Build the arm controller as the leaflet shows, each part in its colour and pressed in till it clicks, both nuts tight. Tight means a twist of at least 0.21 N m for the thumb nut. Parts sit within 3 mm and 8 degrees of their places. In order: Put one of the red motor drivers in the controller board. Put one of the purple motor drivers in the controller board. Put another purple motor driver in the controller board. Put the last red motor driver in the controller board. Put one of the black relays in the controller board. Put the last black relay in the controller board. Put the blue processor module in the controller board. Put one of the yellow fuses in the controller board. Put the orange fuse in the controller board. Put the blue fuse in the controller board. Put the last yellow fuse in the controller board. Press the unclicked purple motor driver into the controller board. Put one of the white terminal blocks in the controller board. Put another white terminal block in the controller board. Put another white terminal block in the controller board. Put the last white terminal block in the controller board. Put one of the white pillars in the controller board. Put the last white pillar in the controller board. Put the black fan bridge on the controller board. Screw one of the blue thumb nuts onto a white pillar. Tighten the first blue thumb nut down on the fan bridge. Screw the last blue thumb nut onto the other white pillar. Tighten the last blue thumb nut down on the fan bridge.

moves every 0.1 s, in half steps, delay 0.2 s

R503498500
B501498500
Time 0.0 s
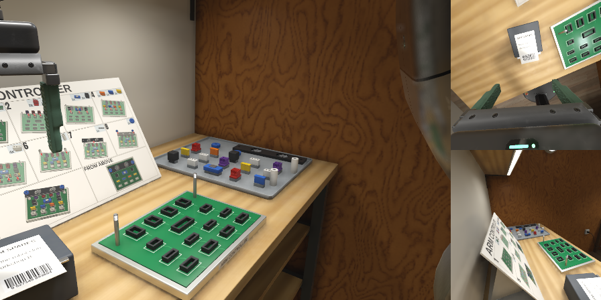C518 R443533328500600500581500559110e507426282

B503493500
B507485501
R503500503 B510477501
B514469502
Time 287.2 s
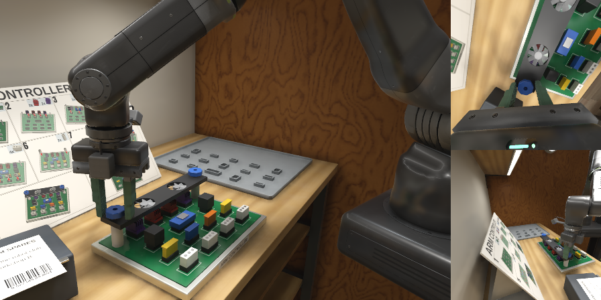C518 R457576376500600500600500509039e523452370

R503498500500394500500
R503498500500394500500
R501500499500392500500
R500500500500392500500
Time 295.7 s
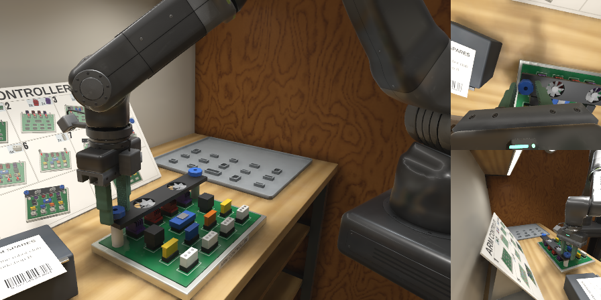C518 R457576377500600500511500599039e523453371

R503498500500394500500
R501498501500394500500
R500498500500394500500
R501498499500394500500
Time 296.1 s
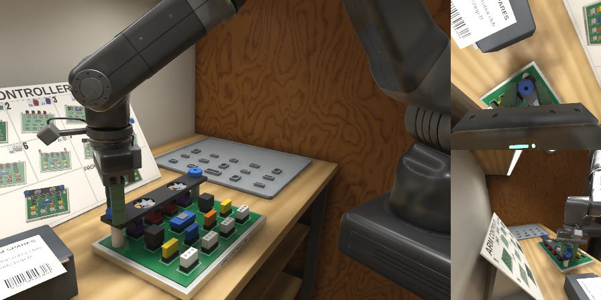C518 R457576377500600500438500578039e523453371

R503498500501394501500
R503498500501394501500
R503498500500392500500
R501500501500392500500
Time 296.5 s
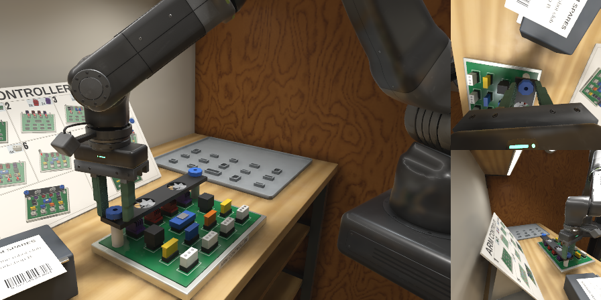C518 R457576376500600500401500511039e523453370

R501500501500394500500
R503498500500394500500
R503498500500394500500
R501498501500402500500
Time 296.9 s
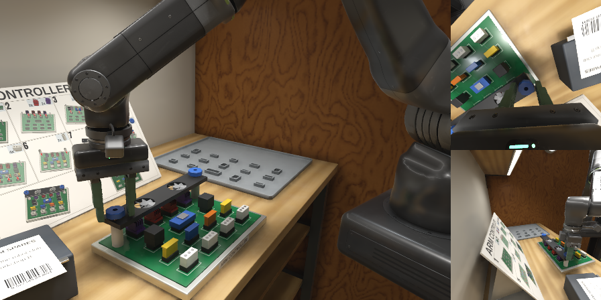C518 R457576377500600500422500437039e523453371

R501498501500438500500
R503498500499476501500
R503498500
R503498500500500500461
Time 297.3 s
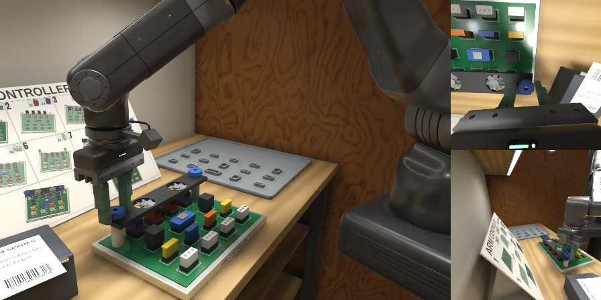C518 R457576377500600500460500408039e523453371

hold
hold
hold
R501498501
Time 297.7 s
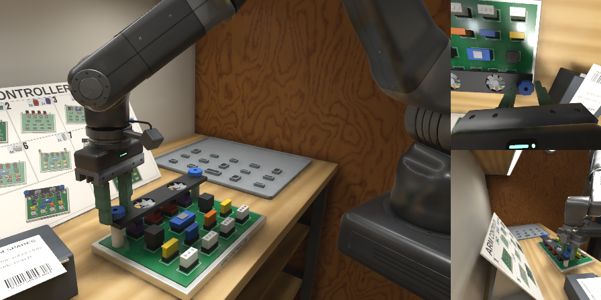C518 R457576376500600500460500408030e523453371

hold
R501498501500508500500
R501498501500546500500
R501498501500588500500
R501498501500608500500
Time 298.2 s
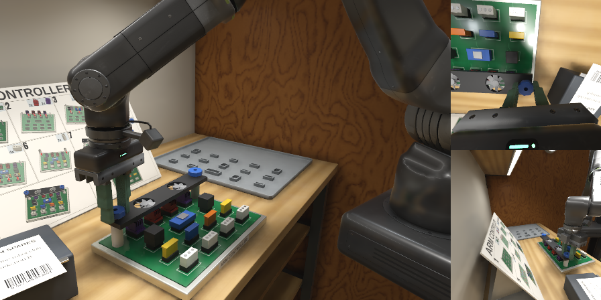C518 R457576376501600500454500411029e523453371

R501498501500612500500
R501498501500614500500
R501498501500614500500
R501498501500612500500
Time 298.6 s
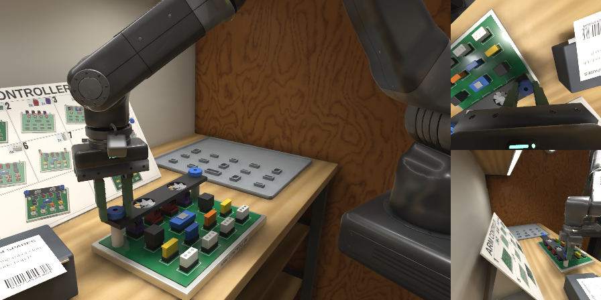C518 R457576376500600500405500469029e523453371

R503498503500612500500
R503498503500612500500
R504498501500612500500
R504498501500614500500
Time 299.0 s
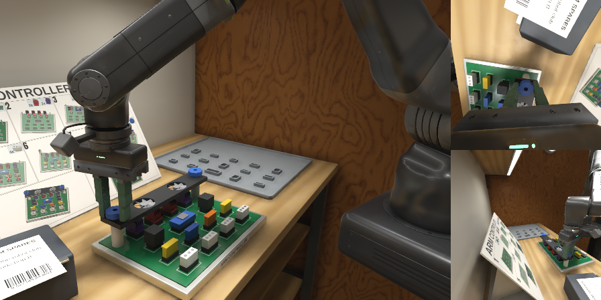C518 R456576376500600500413500550029e523453371

R504498501500614500500
R504498501500612500500
R504498501500612500500
R504498501500612500500
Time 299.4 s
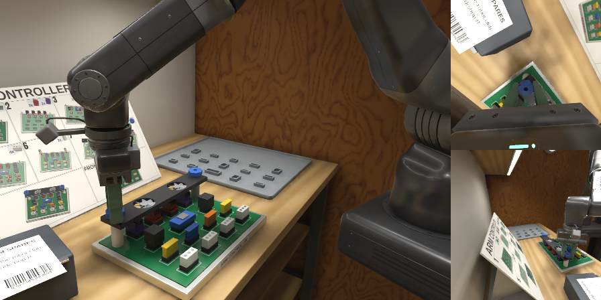C518 R456576376500600500478500598029e523453371

R506498500500612500500
R506498500500614500500
R504498498500614500500
R504498498500612500500
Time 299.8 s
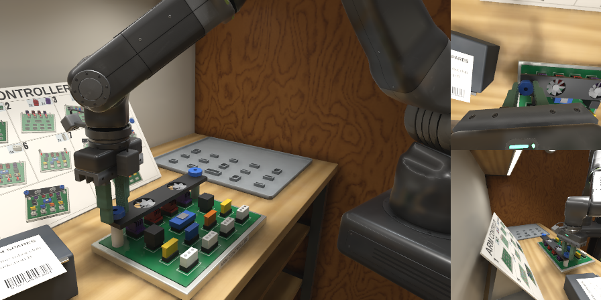C518 R456576377500600500557500582029e523453371

R504498498500604500500
R504498498500568500500
R504498498500528500500
hold
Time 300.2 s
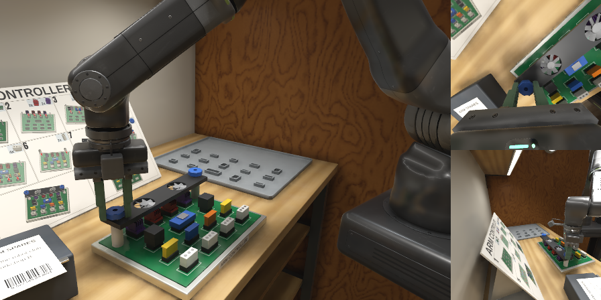C518 R456576377500600500598500520030e523453370

hold
R504498498500502500515
hold
hold
hold
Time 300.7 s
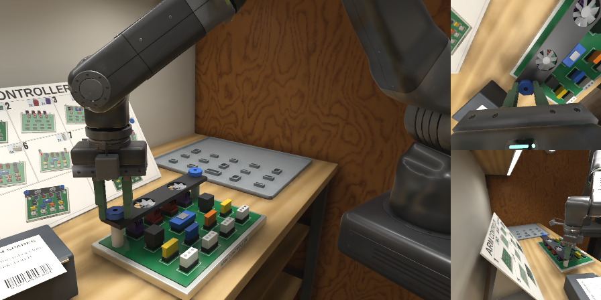C518 R456576377500600501599500515029e523453370

hold
hold
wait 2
R501482501
R501462501
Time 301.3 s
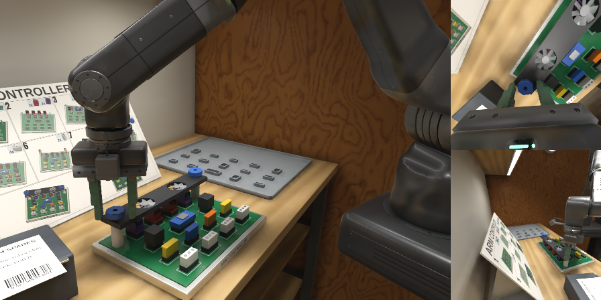C518 R457576376500600501599500515044e523453370

R506446500
R516438498500500500536
R530424498
R545416499
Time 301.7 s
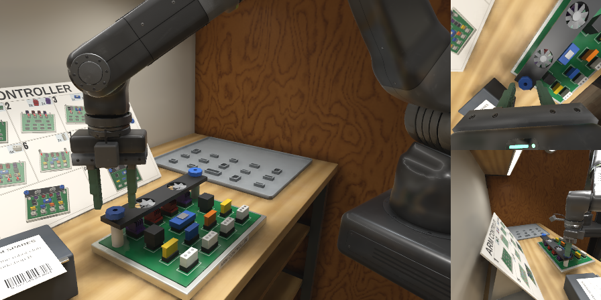C518 R457568377500600500599500515044e528447371

R565424498
R578436496
R586450496
R589462496
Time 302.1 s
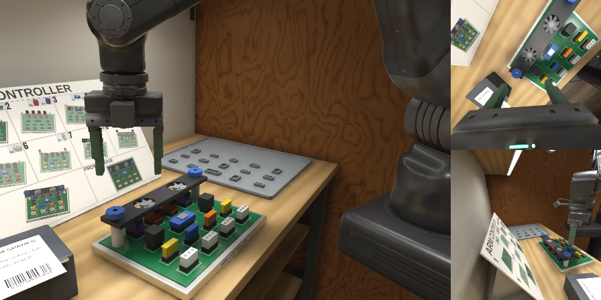C518 R470550376500600500599500515080e544436373

R575474496
R555482497
R528490499
R510496501
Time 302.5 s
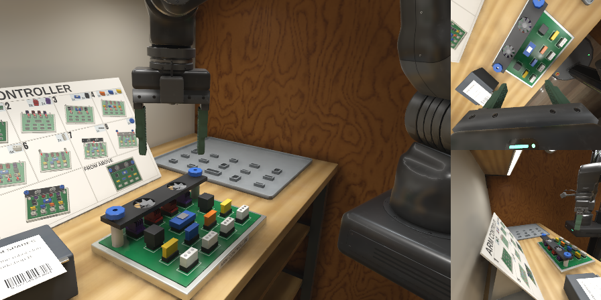C518 R484545375499600501599500515080e559429374

hold
hold
hold
hold
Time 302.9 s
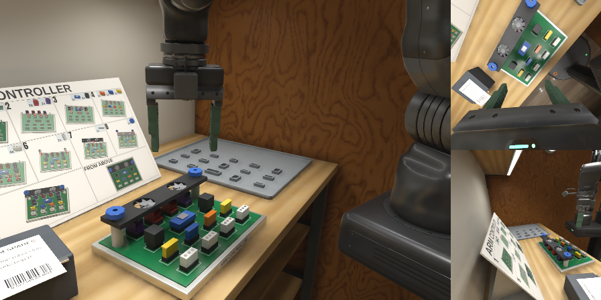C518 R486544375500600501599500515080e560428374

hold
hold
hold
hold
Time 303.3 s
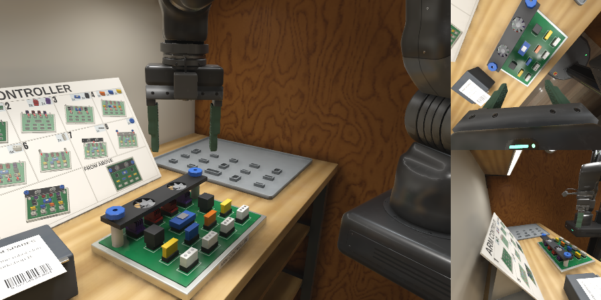C518 R486544375500600501599500515080e560428374

hold
hold
hold
hold
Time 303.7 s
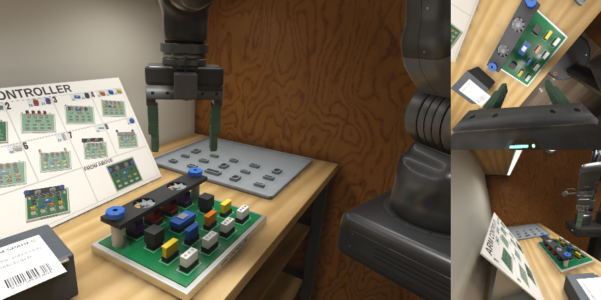C518 R486544375500600501599500515080e560428374

done
